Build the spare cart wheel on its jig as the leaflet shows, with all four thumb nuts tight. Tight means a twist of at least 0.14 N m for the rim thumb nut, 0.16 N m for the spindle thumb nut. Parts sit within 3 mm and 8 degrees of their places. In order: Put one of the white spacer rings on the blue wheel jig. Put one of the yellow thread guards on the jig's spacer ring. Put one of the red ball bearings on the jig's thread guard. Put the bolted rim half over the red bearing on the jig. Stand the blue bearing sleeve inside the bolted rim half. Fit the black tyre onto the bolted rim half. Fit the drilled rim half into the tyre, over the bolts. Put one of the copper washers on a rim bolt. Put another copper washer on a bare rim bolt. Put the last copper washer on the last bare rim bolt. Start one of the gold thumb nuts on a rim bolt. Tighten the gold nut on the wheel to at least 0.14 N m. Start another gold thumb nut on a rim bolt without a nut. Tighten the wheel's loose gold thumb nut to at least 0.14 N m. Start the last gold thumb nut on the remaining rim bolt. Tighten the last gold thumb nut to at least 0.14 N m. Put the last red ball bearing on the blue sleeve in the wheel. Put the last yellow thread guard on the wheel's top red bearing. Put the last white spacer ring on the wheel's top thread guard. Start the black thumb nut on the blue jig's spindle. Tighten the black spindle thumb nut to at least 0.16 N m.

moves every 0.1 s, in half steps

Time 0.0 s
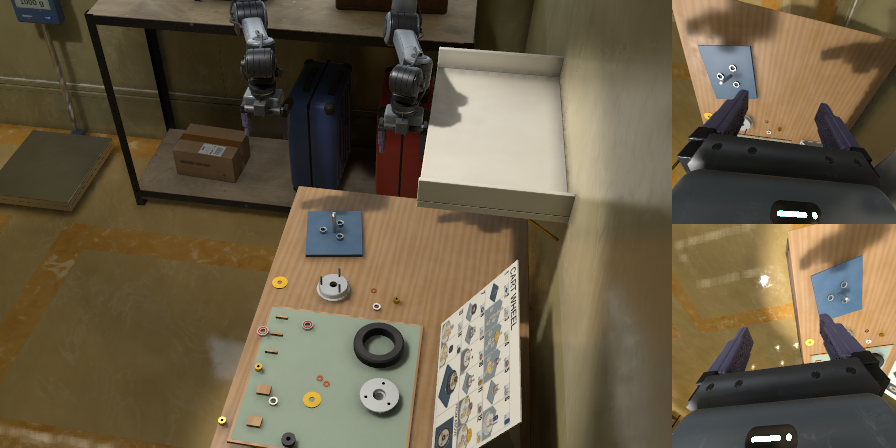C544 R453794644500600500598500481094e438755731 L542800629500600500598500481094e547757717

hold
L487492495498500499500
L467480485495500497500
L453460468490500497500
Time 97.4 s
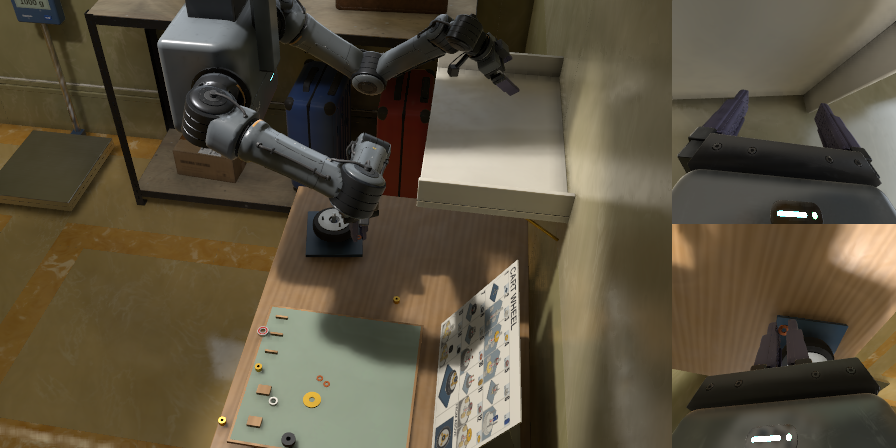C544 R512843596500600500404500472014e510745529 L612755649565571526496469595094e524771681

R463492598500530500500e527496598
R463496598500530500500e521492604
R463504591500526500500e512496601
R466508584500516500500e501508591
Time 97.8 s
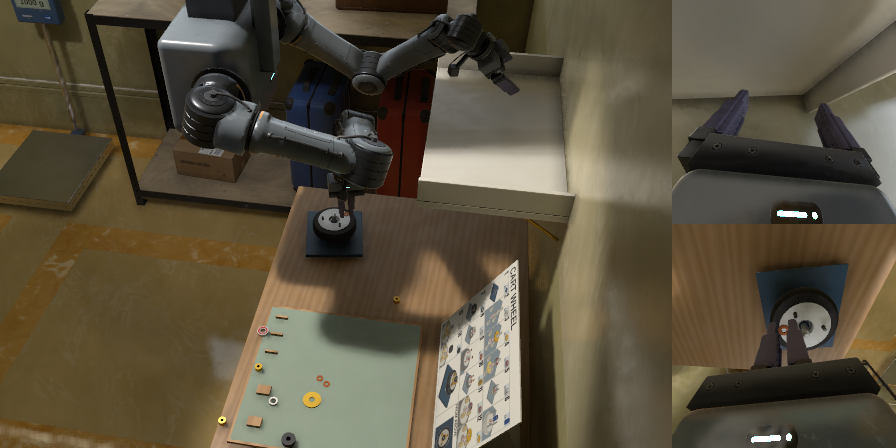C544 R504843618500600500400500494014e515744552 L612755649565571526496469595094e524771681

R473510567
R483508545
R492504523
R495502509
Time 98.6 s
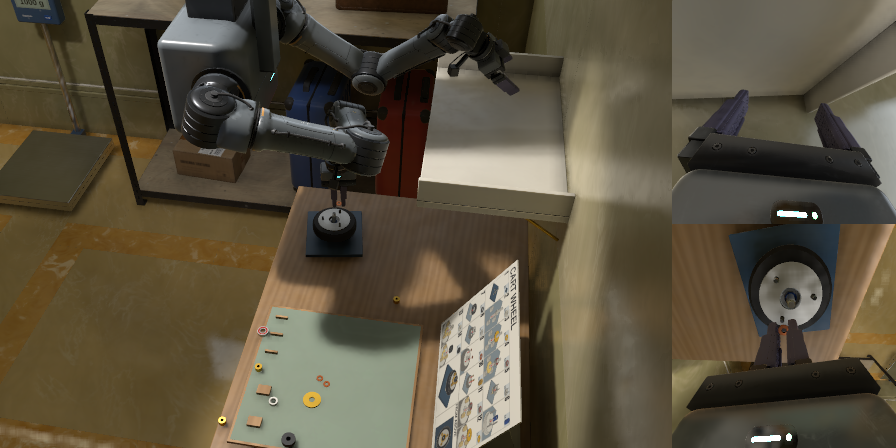C544 R500845629500600500400500496014e514747563 L612755649565571526496469595094e524771681

R506524494
R503526495
R501522498
R503520499
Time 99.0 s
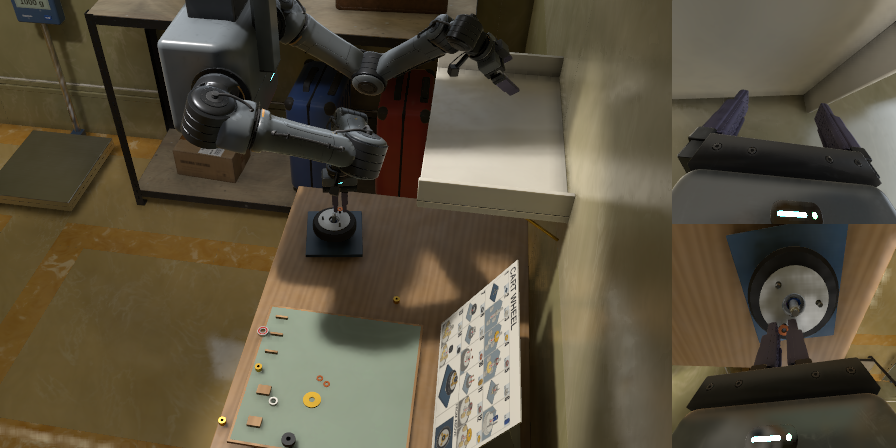C544 R501850628500600500400500496014e513750563 L612755649565571526496469595094e524771681

R500516500
R500510500501502498500
hold
hold
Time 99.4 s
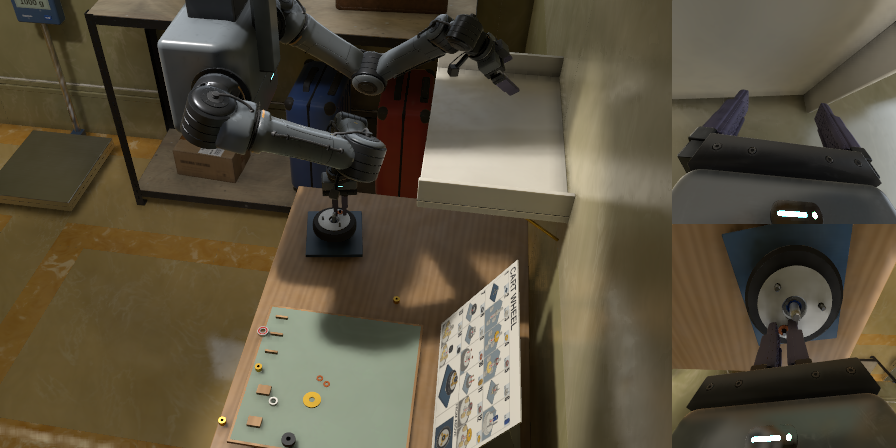C544 R501852628501600500400501497014e513751563 L612755649565571526496469595094e524771681

hold
R500500500500500500516
hold
hold
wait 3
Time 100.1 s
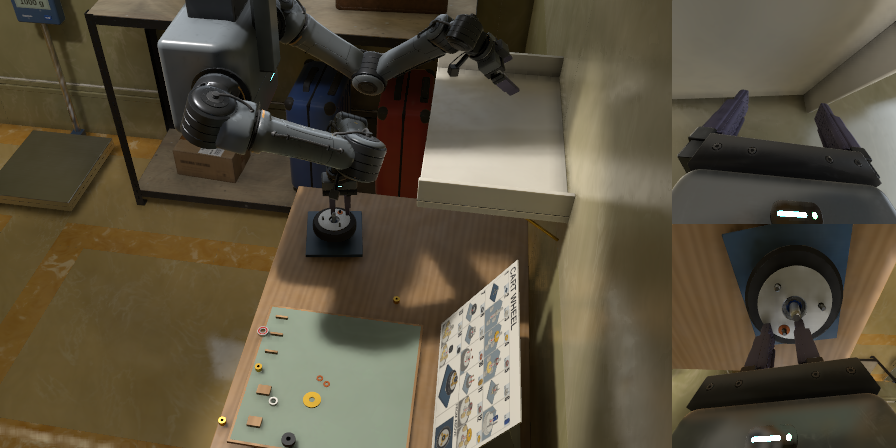C544 R501852628501600500400501497030e513751563 L612755649565571526496469595094e524771681

R500490500
R500472500
R501458494500496500500
R500452479499488502500
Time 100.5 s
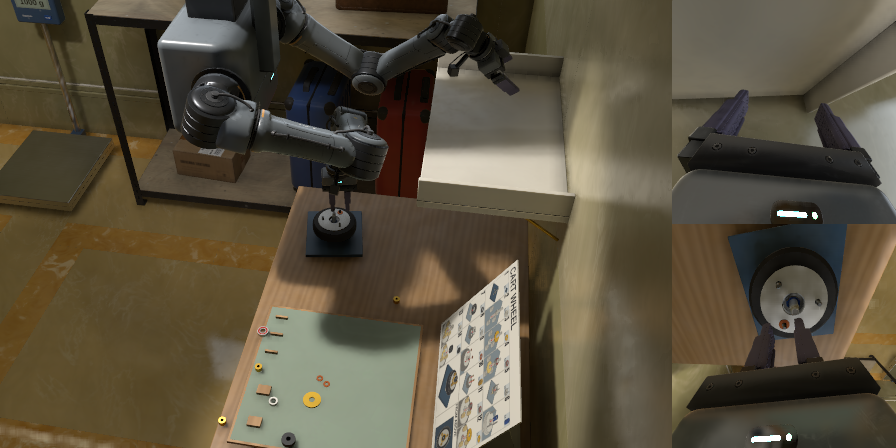C544 R501847627501600500400501496030e514748561 L612755649565571526496469595094e524771681

R495460454499484502500e514466457
R491480423500482500500e510470430
R489496401500484500500
R489506397500484500500
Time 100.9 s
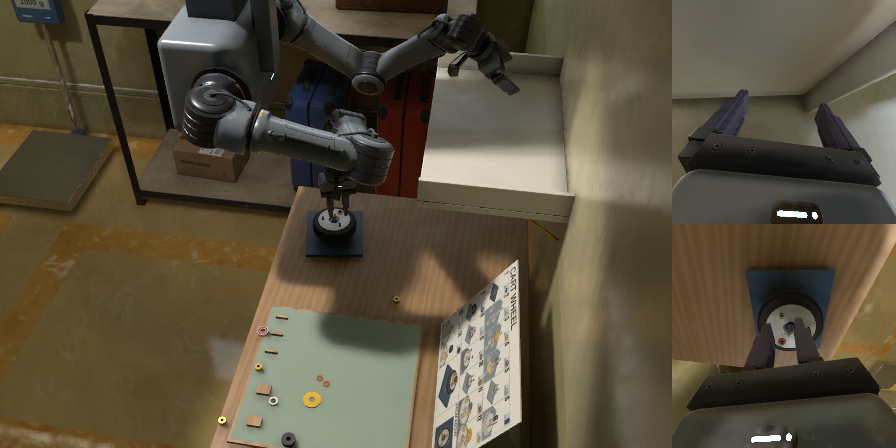C544 R499841612501600500401501483030e516742547 L612755649565571526496469595094e524771681

R491512398500484500500
R490514400500484500500
R489512397499482502500e477480408
R489512397499482502500
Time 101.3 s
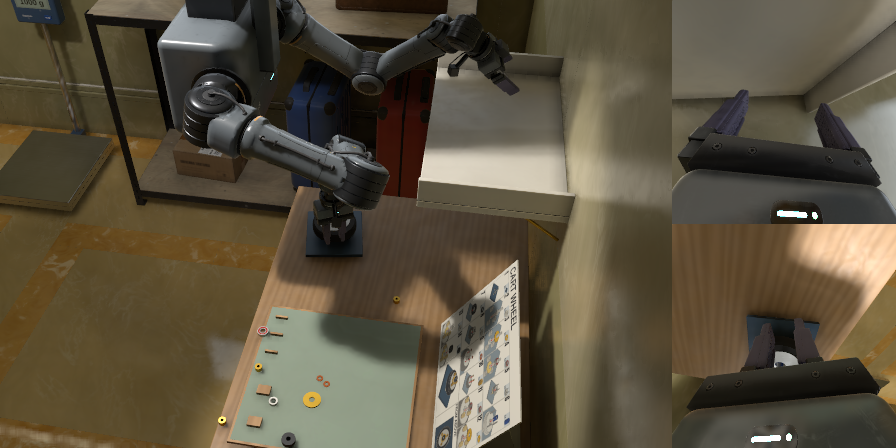C544 R496844589500600500404500471030e511739526 L612755649565571526496469595094e524771681

R490512400500484500500
R488512399500484500500e444492397
R488514399500482500500e426502392
R489514397500482500500e407510394
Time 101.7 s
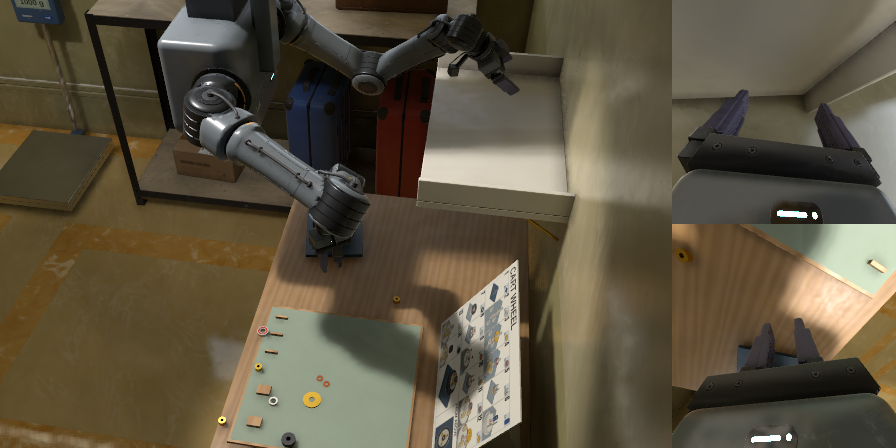C544 R494847567500600500409500458030e498737503 L612755649565571526496469595094e524771681

R488512399500482500500e404500403
R489512397500482500500e399494414
R491512398500484500500e400490428
R490514400500484500500e399490439
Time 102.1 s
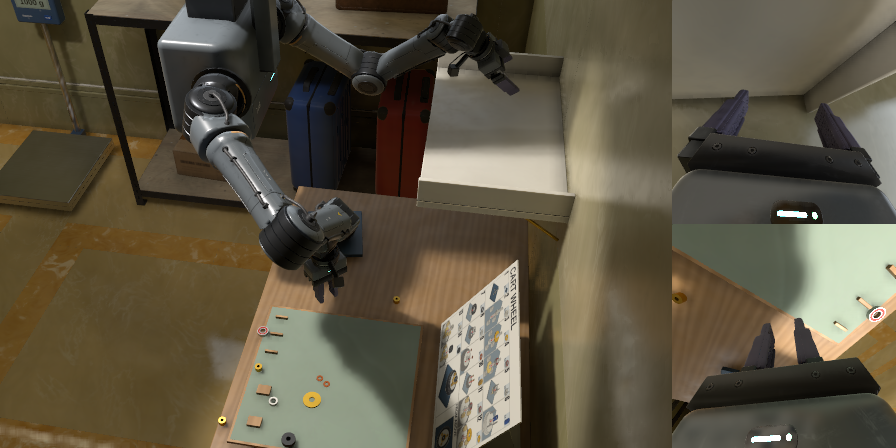C544 R491849544500600500415500447030e476737484 L612755649565571526496469595094e524771681

R490514400500482500500e400490449
R489512397498482499500e411482459
R489512397498482499500e419480468
R491512398500482500500e425482476
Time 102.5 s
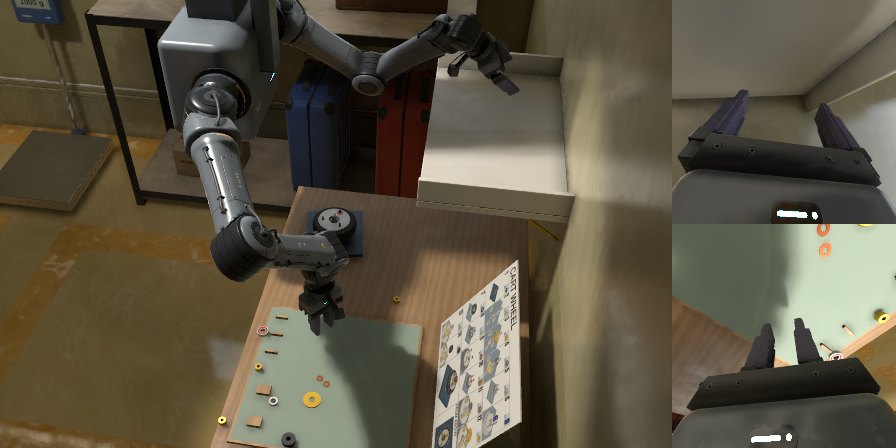C544 R488852522500600500423500436030e455733475 L612755649565571526496469595094e524771681

R491512402500482500500e432486482
R492510409500484500500
R493508428500488500500
R496506452501492498500
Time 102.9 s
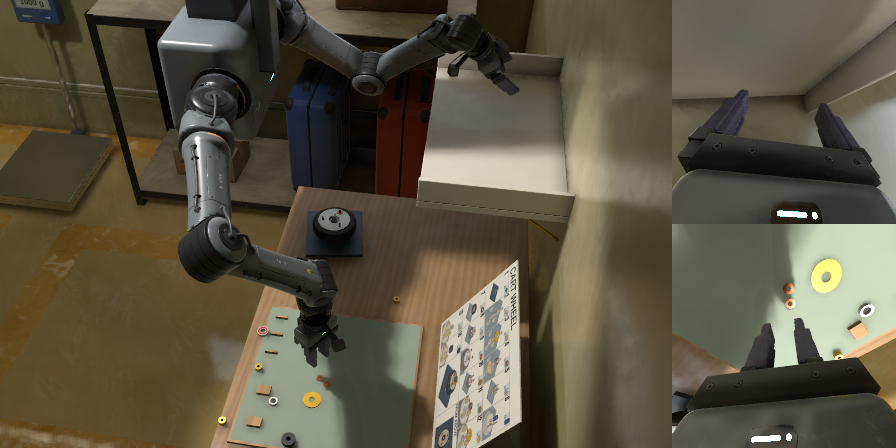C544 R486854502500600500431500427030e443731473 L612755648565571526496469595094e524771681

R497504476
R498502490
hold
hold
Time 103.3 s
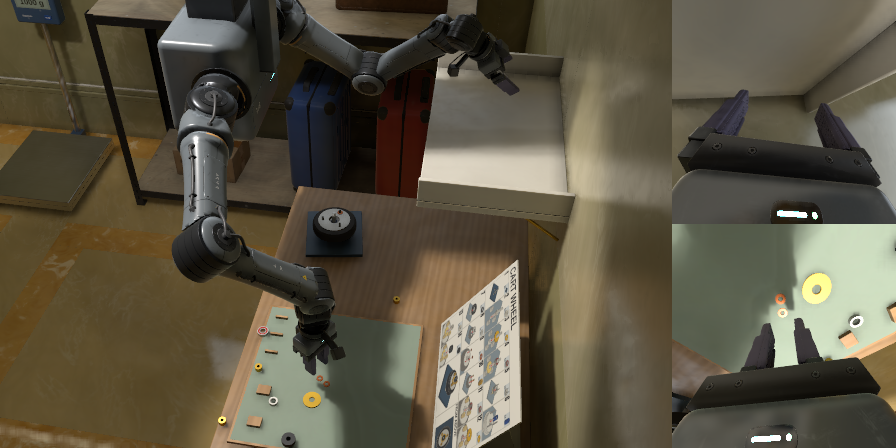C544 R486855499500600501432501426030e442730473 L612755649565571526496469595094e524771681

hold
hold
R502514501
R503532499
R502540501
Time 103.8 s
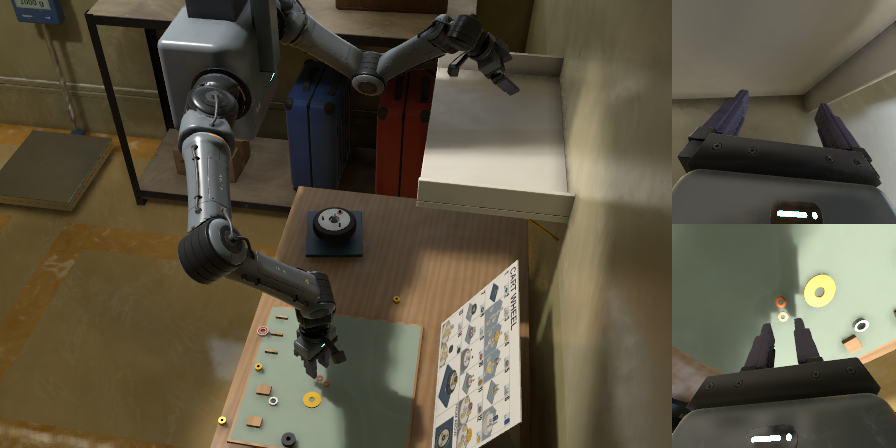C544 R486860499500600501432501426030e444732473 L612755649565571526496469595094e524771681

R503540499497498501500
R501534498
R500524500500500500500
R500512500
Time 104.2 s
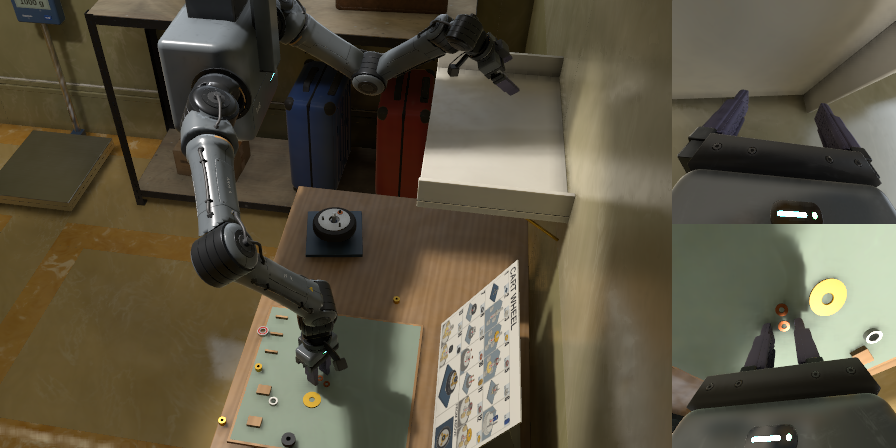C544 R486866499500600500433500426030e449736475 L612755649565571526496469595094e524771681

hold
hold
R500500500500500500478
hold
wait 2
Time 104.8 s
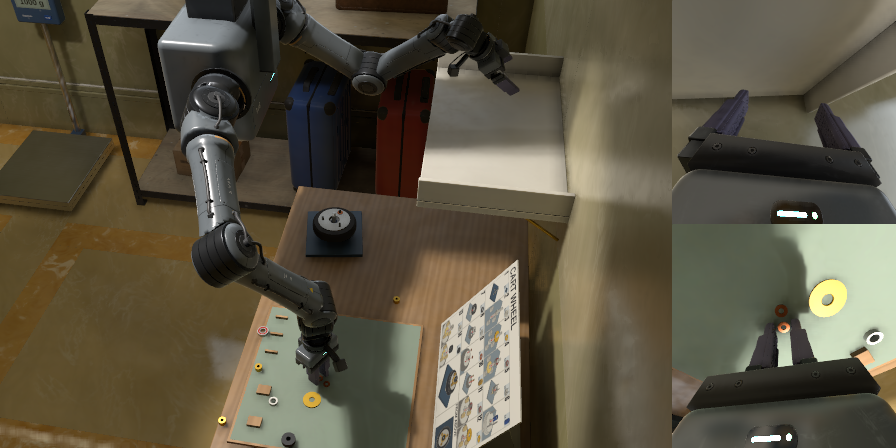C544 R486866499500600500433500426015e449736475 L612755649565571526496469595094e524771681

hold
hold
R499498502
R499482502
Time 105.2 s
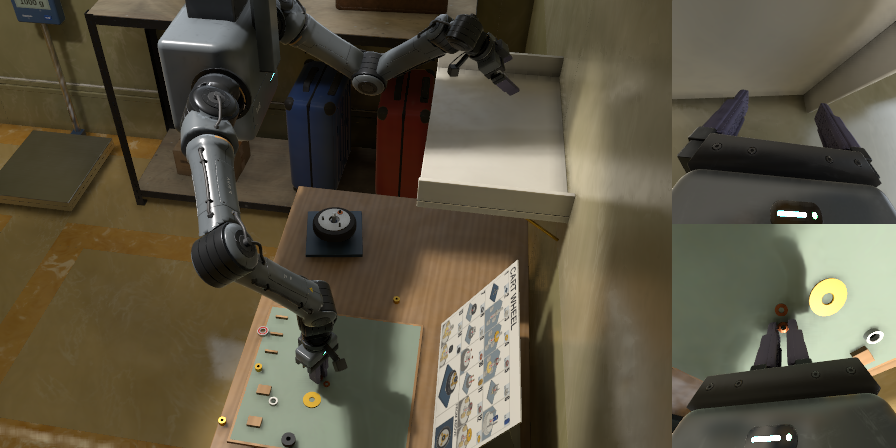C544 R486866499500600500433500426014e449736475 L612755649565571526496469595094e524771681

R500464504
R499446527
R500436555
R501448580
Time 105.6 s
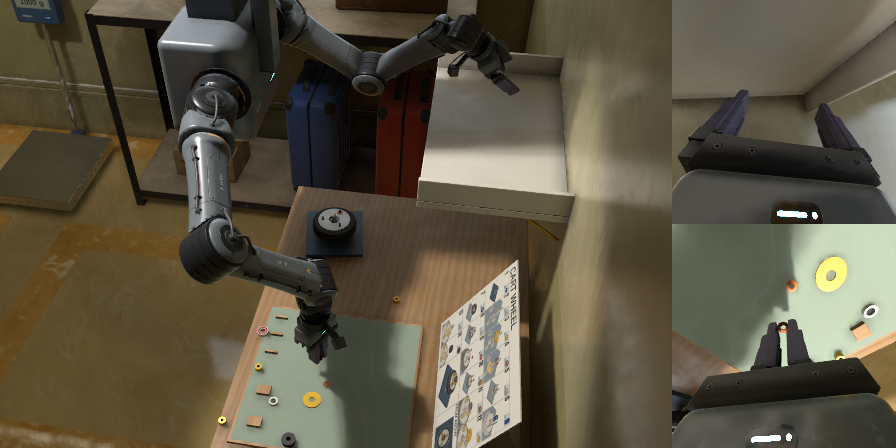C544 R486854507500600500433500426014e444732473 L612755649565571526496469595094e524771681

R499466595e537502506
R499478604e559510513
R501484605e568522521
R498492606e577526525
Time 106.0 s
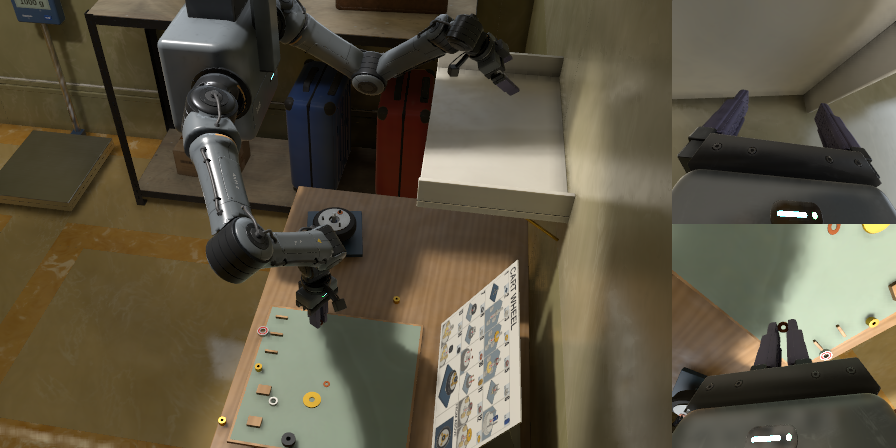C544 R486849530500600500433500426014e456734476 L612755649565571526496469595094e524771681

R498494606
R499494604
R499496604
R499496604
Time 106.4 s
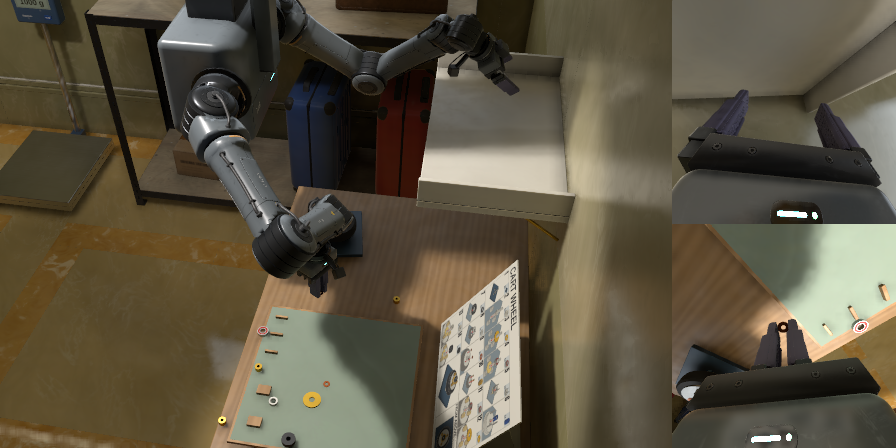C544 R486848553500600500433500426014e475742485 L612755649565571526496469595094e524771681

R501496605
R498496606e588536590
R498494606e580532600
R499494604e570530603
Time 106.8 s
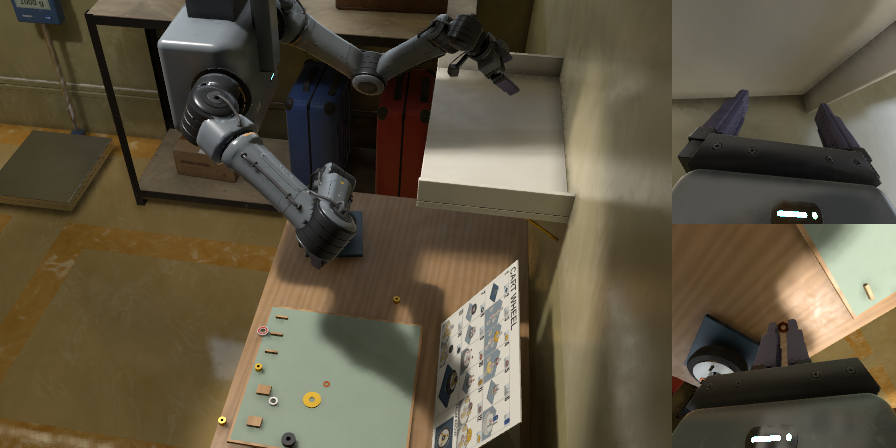C544 R487847576500600500433500426014e494750505 L612755649565571526496469595094e524771681

R499496604e568516614
R499496604e568498623
R499494604e563484629
R499494604e547486625
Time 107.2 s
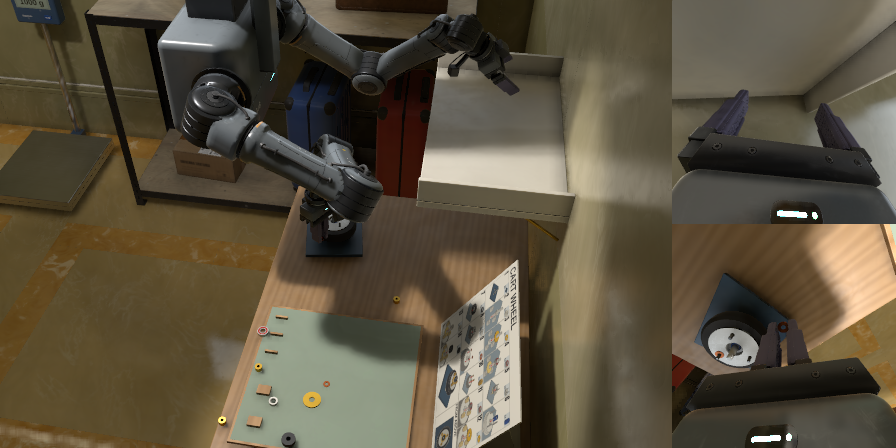C544 R487846599500600500433500426014e509751531 L612755649565571526496469595094e524771681

R499494604e534480623
R498494597e519486608
R499496586e506498587
R497496560
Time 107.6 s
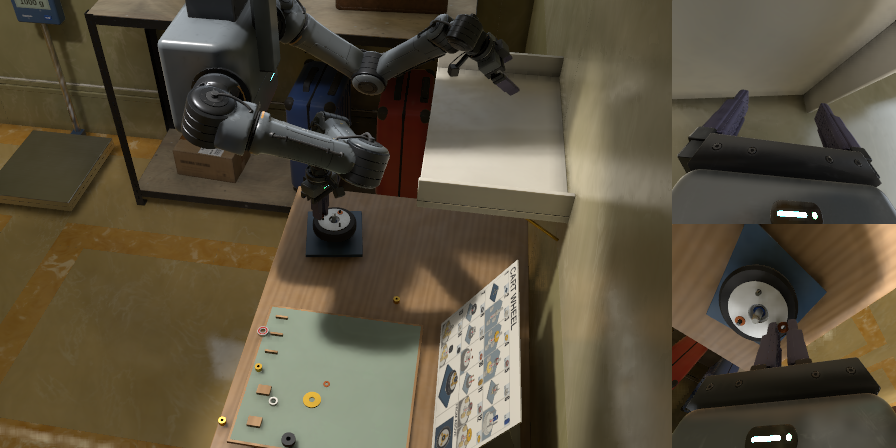C544 R487845619500600500433500426014e514749555 L612755649565571526496469595094e524771681

R498496538
R500500516
R500500504
hold
R500500500
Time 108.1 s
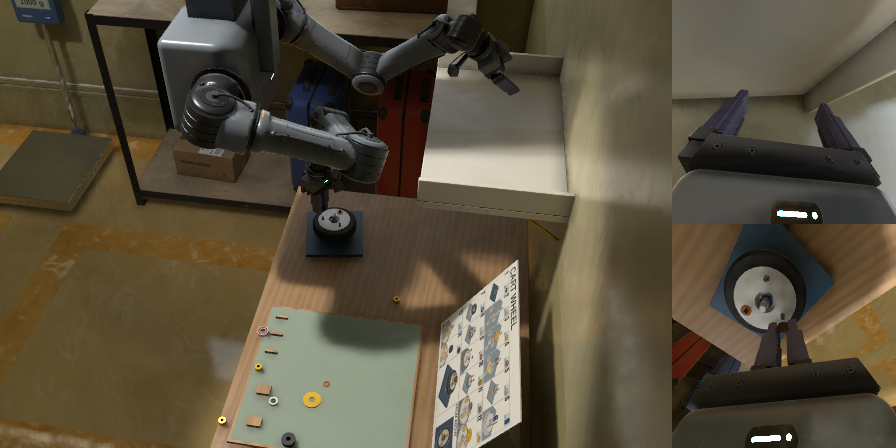C544 R487845623500600500433500426014e514749560 L612755649565571526496469595094e524771681

R500502500
R504512497
R505524496
R504526497
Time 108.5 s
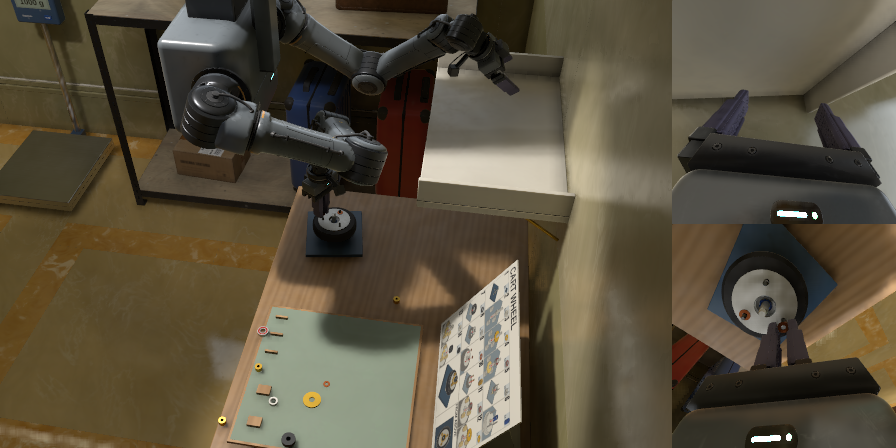C544 R488848622500600500433500426014e513751559 L612755649565571526496469595094e524771681

R503524499
R500520500
R500516500
R500508500
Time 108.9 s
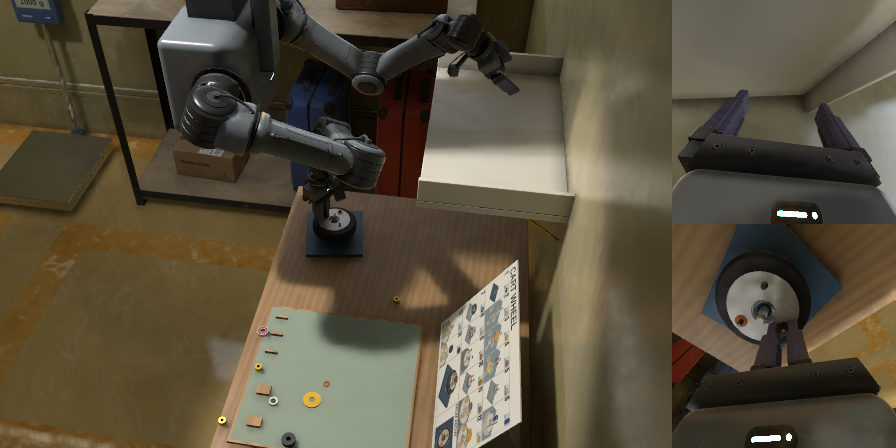C544 R488852622500600500433500426014e512753559 L612755649565571526496469595094e524771681

hold
R500500500
hold
R500500500500500500516
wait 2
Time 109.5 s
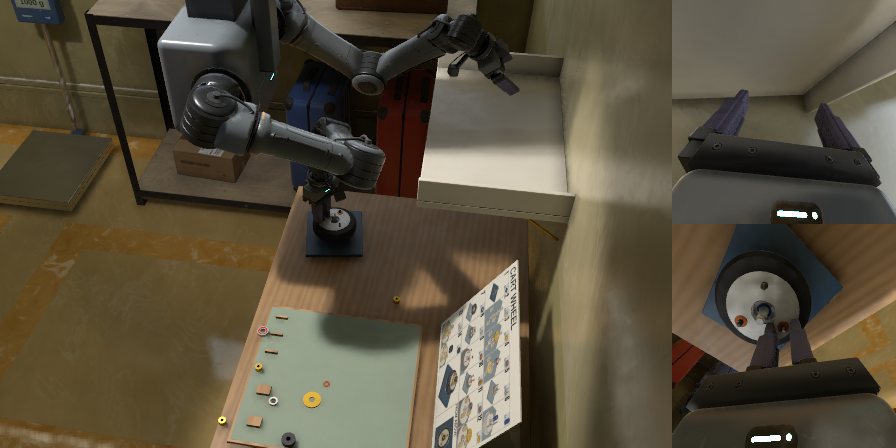C544 R488852622500600500433500426028e512753559 L612755649565571526496469595094e524771681

hold
R500498500
R500482500
R501464498
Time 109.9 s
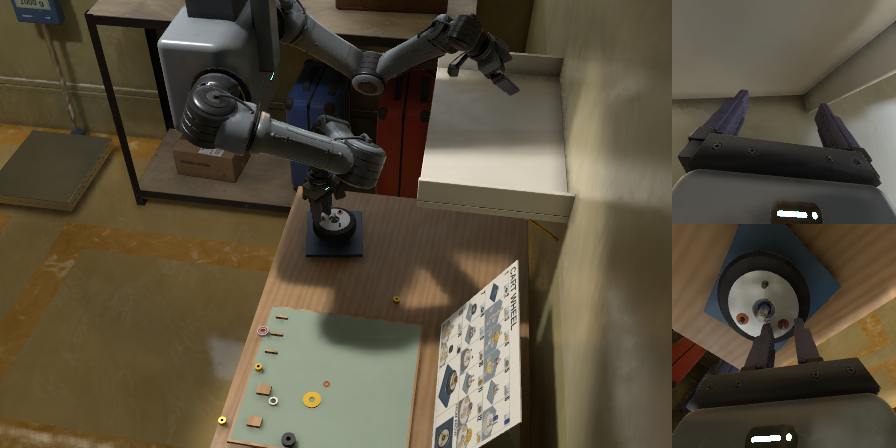C544 R488850622500600500433500426030e512752559 L612755649565571526496469595094e524771681

R502454488e515466490
R503454470e522442484
R502470437e517450455
R504488412e507470420
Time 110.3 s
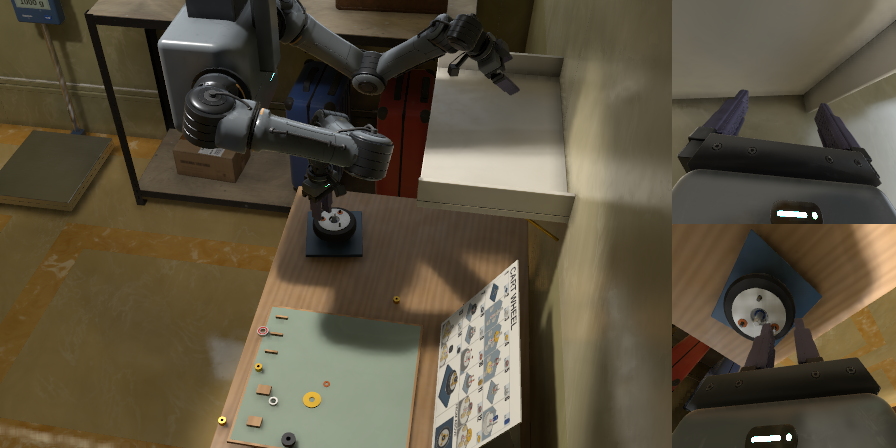C544 R488842615500600500433500426030e516743554 L612755649565571526496469595094e524771681

R502502399e494488401
R505508398e482500390
R504512400500500500500
R503514397
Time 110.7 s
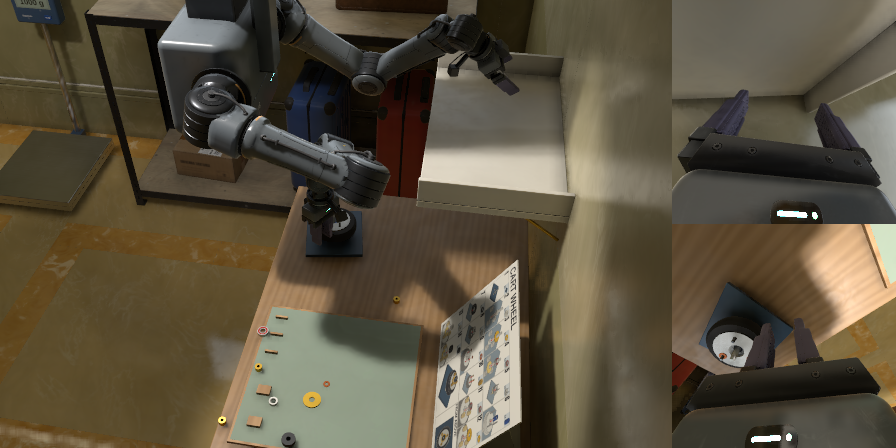C544 R489843590500600500433500426030e512741530 L612755649565571526496469595094e524771681

R505512398
R505512401
R504512400e434490390
R505512398e412502385
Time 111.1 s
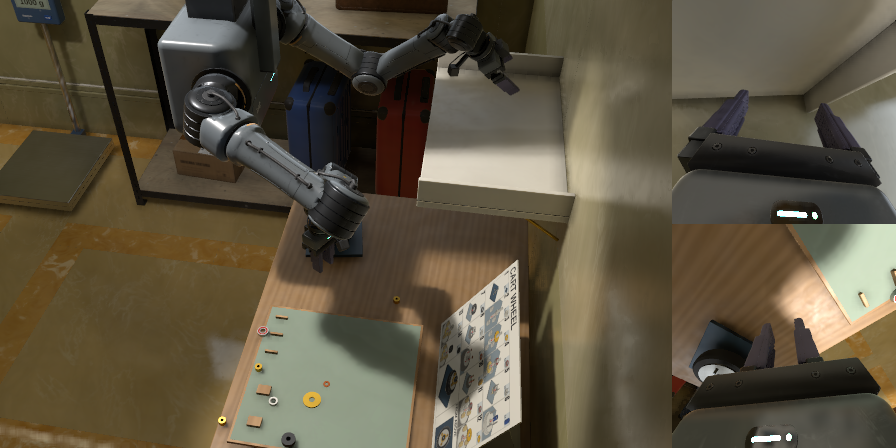C544 R489846567500600500433500426030e500738506 L612755649565571526496469595094e524771681

R505514398e404498394
R504514400e398496407
R505512398e399488421
R503512397e406480434
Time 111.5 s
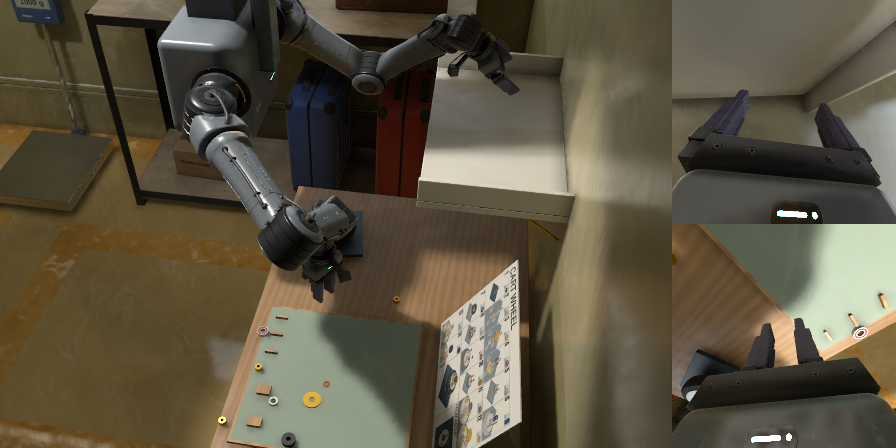C544 R490849545500600500433500426030e478737486 L612755649565571526496469595094e524771681

R505512398e404488446
R505512401
R504512400
R505512398
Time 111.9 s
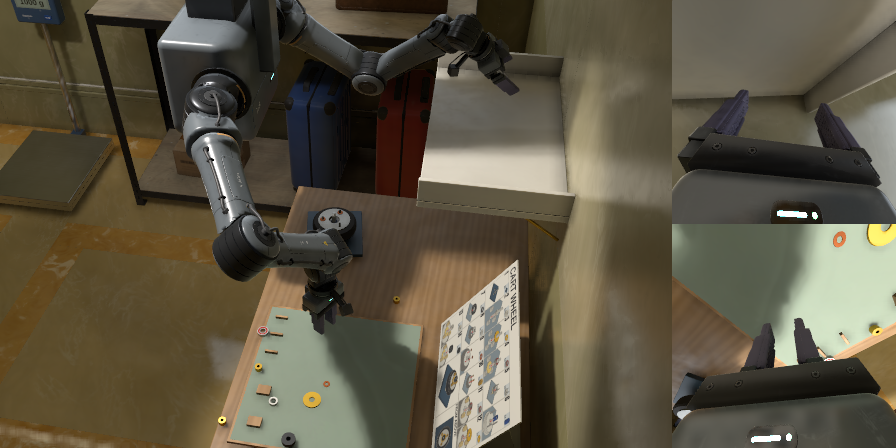C544 R490851525500600500433500426030e458734476 L612755649565571526496469595094e524771681

R505514398
R505512401
R504510407
R505510419
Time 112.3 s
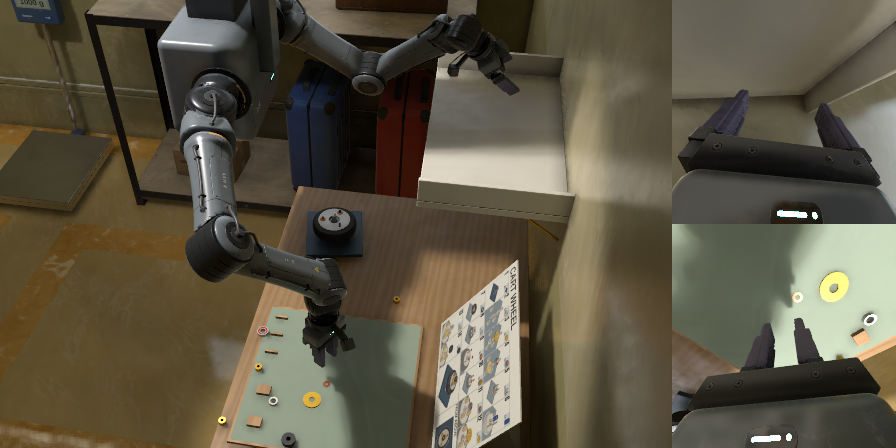C544 R491854503500600500433500426030e447731473 L612755649565571526496469595094e524771681

R503508443
R503504465
R500502484
R500500496
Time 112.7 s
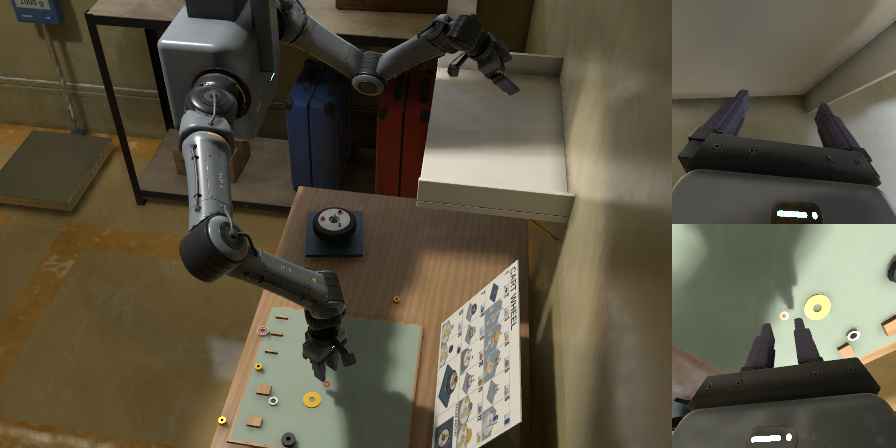C544 R491855494500600500433500426030e445730473 L612755649565571526496469595094e524771681

R500500500
hold
R500502500
R500516500
R500530500
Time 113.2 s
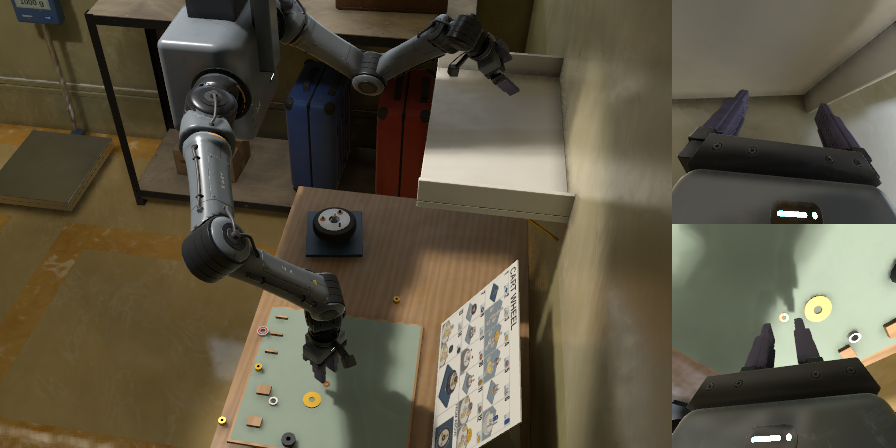C544 R491856494500600500433500426030e446731473 L612755649565571526496469595094e524771681

R500540500
R501542498
R503534499
R502524501
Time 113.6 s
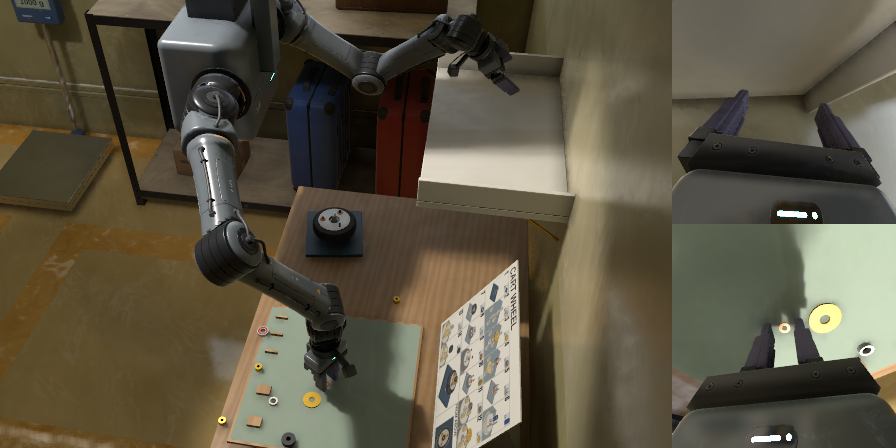C544 R491865494500600500433500426030e450735475 L612755649565571526496469595094e524771681

R500512500
hold
hold
R500500500
R500500500500500500477
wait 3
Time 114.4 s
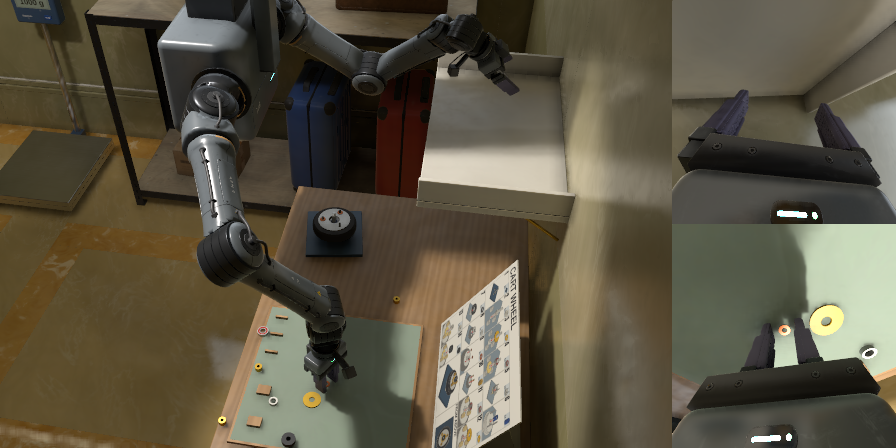C544 R491866494500600500433500426030e451736475 L612755649565571526496469595094e524771681

hold
hold
R500496500
R500482500
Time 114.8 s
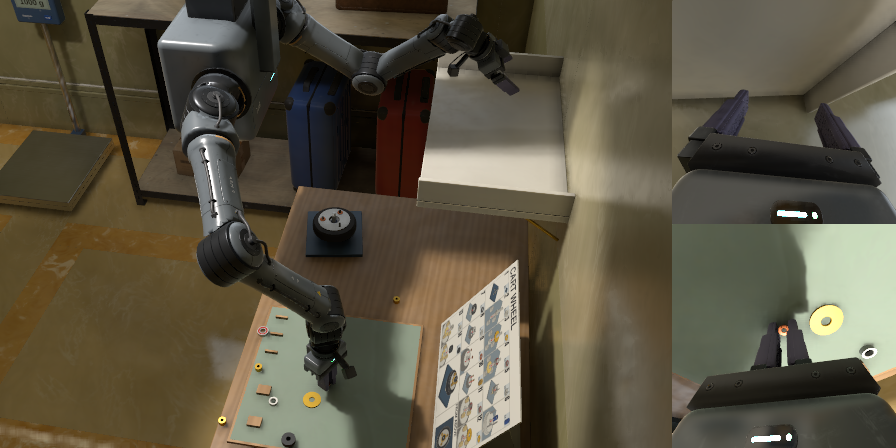C544 R491866494500600500433500426014e451736475 L612755649565571526496469595094e524771681

R501464507
R500446530
R502438556
R504450577
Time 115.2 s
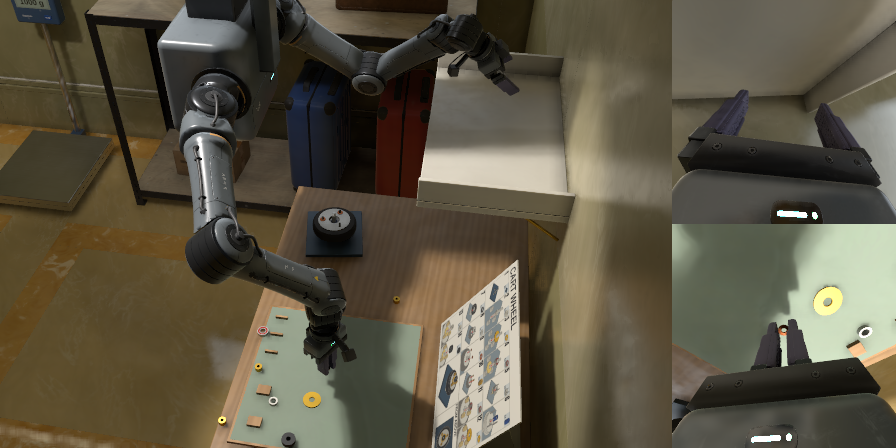C544 R491855500500600500433500426014e447732473 L612755648565571526496469595094e524771681

R506466591
R505478600
R504486602
R504492602e571520524
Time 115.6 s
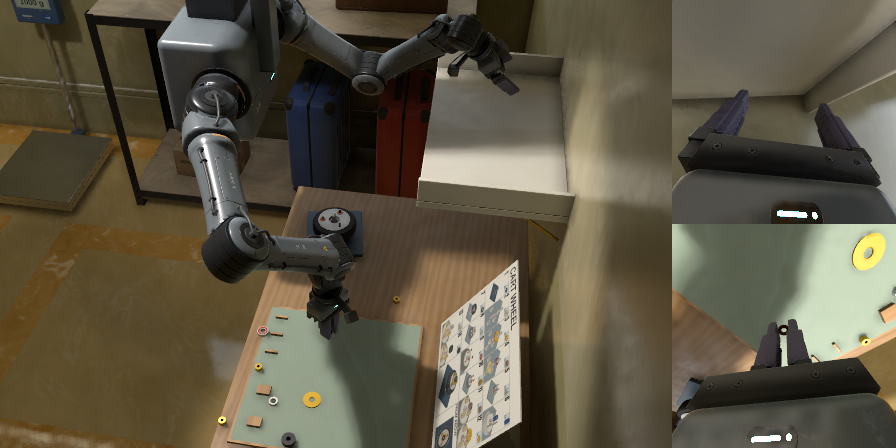C544 R493850518500600500433500426014e455734476 L612755649565571526496469595094e524771681

R506494603e579520531
R506494603
R503496604
R504496602
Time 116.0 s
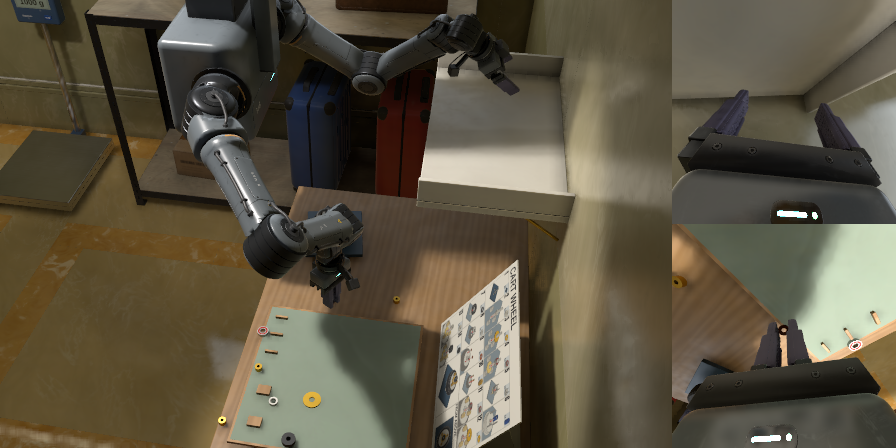C544 R494848544500600500433500426014e473740484 L612755649565571526496469595094e524771681

R505494600
R504496602e581528573
R504496602e578526583
R507494601e571526588
